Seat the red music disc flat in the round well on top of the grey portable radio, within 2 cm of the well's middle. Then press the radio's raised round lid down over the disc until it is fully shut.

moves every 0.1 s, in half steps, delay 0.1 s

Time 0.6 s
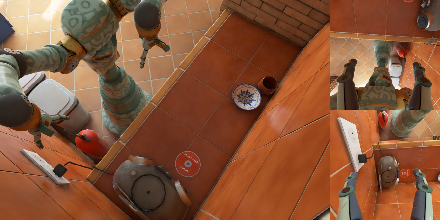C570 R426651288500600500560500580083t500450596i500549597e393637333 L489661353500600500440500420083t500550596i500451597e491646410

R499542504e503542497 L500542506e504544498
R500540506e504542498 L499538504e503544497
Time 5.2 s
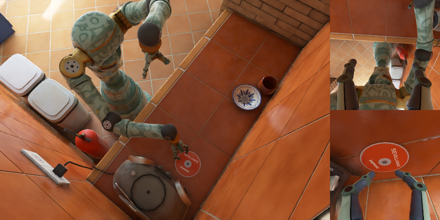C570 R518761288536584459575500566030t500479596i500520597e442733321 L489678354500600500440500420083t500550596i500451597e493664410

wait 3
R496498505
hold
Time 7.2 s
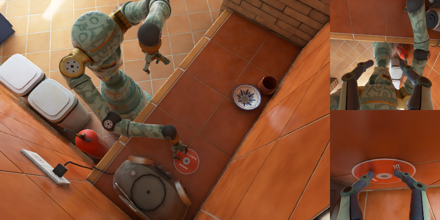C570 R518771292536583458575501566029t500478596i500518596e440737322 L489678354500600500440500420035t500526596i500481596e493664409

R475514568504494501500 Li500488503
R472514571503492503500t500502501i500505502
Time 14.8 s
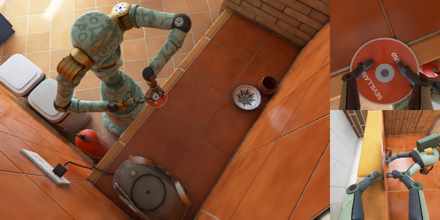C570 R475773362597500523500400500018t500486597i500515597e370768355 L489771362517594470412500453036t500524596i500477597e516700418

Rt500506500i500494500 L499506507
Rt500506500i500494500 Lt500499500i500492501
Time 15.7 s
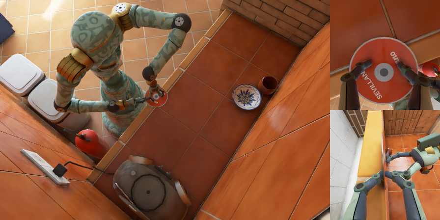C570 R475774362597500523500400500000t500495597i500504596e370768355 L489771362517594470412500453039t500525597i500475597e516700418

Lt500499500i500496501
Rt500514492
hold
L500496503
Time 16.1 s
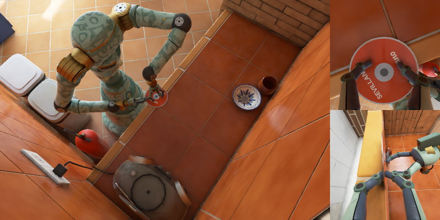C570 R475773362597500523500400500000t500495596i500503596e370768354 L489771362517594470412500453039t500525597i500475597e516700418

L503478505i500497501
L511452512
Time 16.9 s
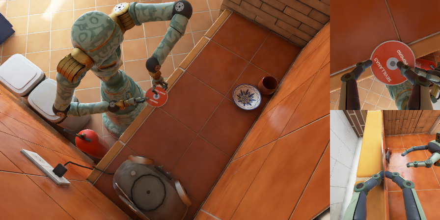C570 R475773362597500523500400500000t500496596i500503596e370766348 L493758366516594470412500452037t500524597i500476597e517692428

Re503494484
hold
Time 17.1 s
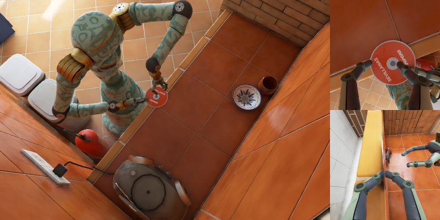C570 R475773362597500523500400500000t500496596i500503596e371765346 L493758366516594470412500452037t500524597i500476597e517692428

Re504496490
hold
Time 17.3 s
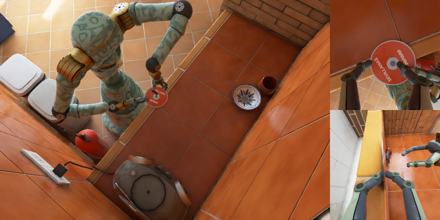C570 R475773362597500523500400500000t500496596i500503596e371765345 L493758366516594470412500452037t500524597i500476597e517692428

Re504498490
hold
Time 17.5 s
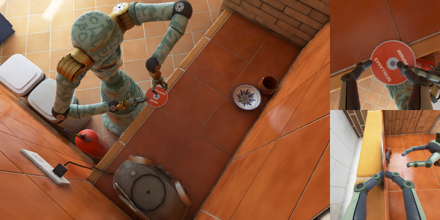C570 R475773362597500523500400500000t500496596i500503596e371764344 L493758366516594470412500452037t500524597i500476597e517692428

hold
Re504496490
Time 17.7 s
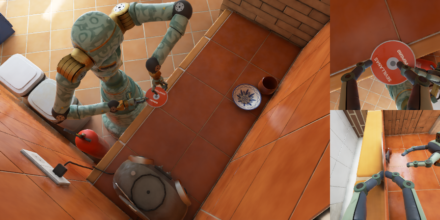C570 R475773362597500523500400500000t500496596i500503596e371764343 L493758366516594470412500452037t500524597i500476597e517692428

R499496502 L503496505
R505482497 L532482528
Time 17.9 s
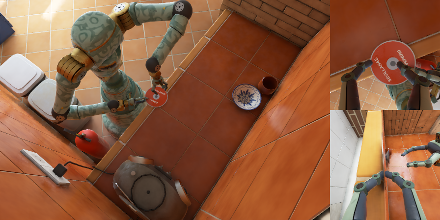C570 R475773362597500523500400500000t500496596i500503596e371764342 L493758366516594470412500452037t500524597i500476597e517692428

R514464491498502499500 L562466551e502486589
R525446477500508500500 L578456563e494486604
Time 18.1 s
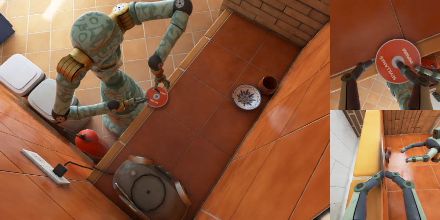C570 R476771361597500523500400500000t500496596i500503596e372764341 L498756369516594470412500452037t500524597i500476597e517691432

R534434461500514500500e529512494 L578454563
R540432448502520501500e540522506 L575454560
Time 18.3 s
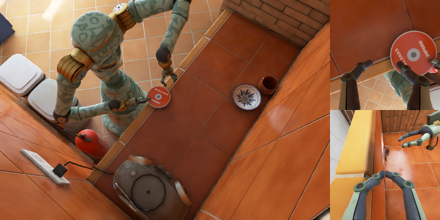C570 R479765358598500519500400500000t500496596i500503596e374764339 L507751376516594470412500452037t500524597i500476597e517690443

R544432440502526501500e552528513 L575454560
R546432434502530501500 L576456558
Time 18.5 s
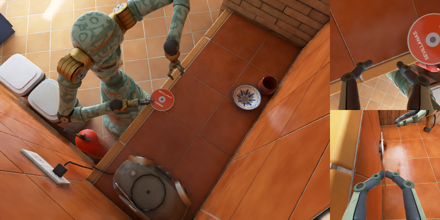C570 R482759354599500514501400500000t500496596i500503596e377766340 L513747381516594470412499452037t500524597i500476597e515690454

R545430430502532501500 L573456556
R537428427503534503500 L569460552
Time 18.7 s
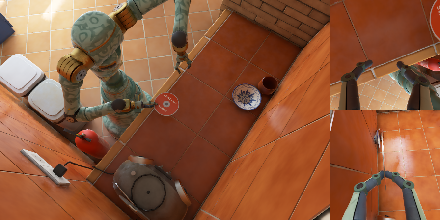C570 R489750345600501500501400499000t500496596i500503596e384769341 L523742389516594470412499452037t500524597i500476597e513691462

R529426427503536503500 L560464547
R522426432502536501500 L544472538
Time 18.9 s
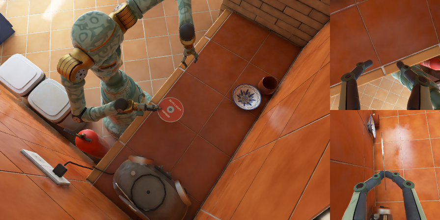C570 R493743336599502488502400498000t500496596i500503596e392771342 L531738394516594470412499452037t500524597i500476597e511693468

R517430435502536501500 L527480526
R511434438503536503500 L511490512
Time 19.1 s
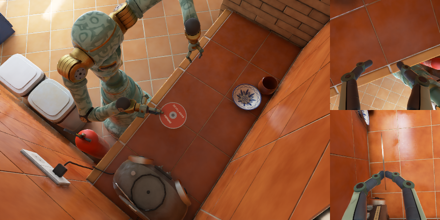C570 R496735329597503475502400497000t500496596i500503596e401772342 L535735398516594470412499452037t500524597i500476597e510695471

R506438441503536503500 L502496504
R500442442500538503500 L497498500
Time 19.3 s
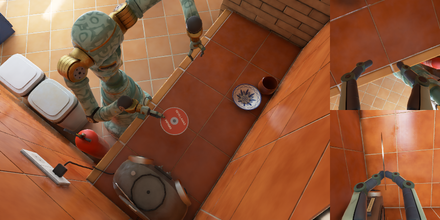C570 R497728322592504462503400495000t500496596i500503596e410771341 L536734399516594470412499453037t500524597i500476597e509695472

R498446445500538503500
R495450445502536501500
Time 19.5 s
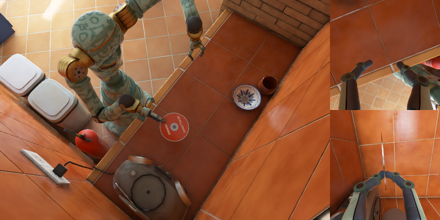C570 R497722316586505449503400495000t500496596i500503596e418769340 L536734399516594470412500452037t500524597i500476597e509695472

R496456444503536503500
R496464444503536503500
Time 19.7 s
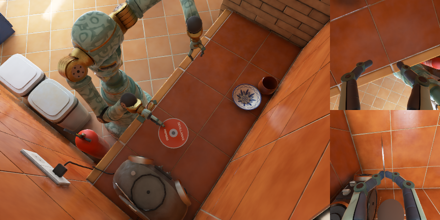C570 R497717310579507439503400493000t500496596i500503596e425766339 L536734399516594470412500452037t500524597i500476597e509695472

R495470445502536501500
R492478445502538501500
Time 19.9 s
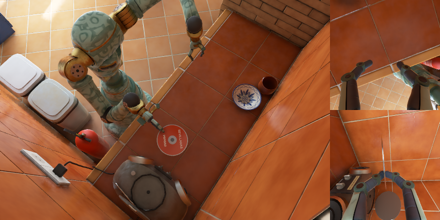C570 R497715305572508431503400492000t500496596i500503596e430763338 L536734399516594470412500452037t500524597i500476597e509695472

R491484447502538501500
R490490451502536501500
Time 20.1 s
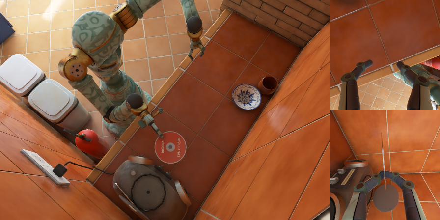C570 R496712297559509420503400491000t500496596i500503596e434760338 L536734399516594470412500452037t500524597i500476597e509695472

R491492455503536503500
R490496460503536503500
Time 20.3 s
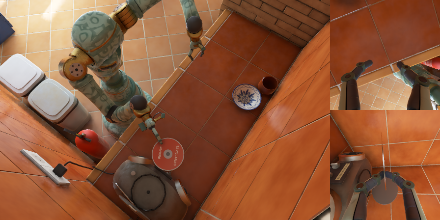C570 R495711292548510413502401490000t500496596i500503596e437758337 L536734399516594470412500452037t500524597i500476597e509695472

R486500464502536501500
R484500467502536501500e515480492
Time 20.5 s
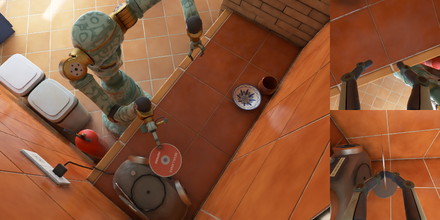C570 R494711288535511407502401489000t500496596i500503596e440756337 L536734399516594470412500452037t500524597i500476597e509695472

R484502467503536503500
R484502470503536503500
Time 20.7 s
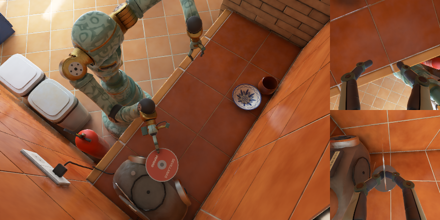C570 R492711284522512403501401488000t500496596i500503596e442754337 L536734399516594470412500452037t500524597i500476597e509695472

R483502474500536503500
R484502478500536503500
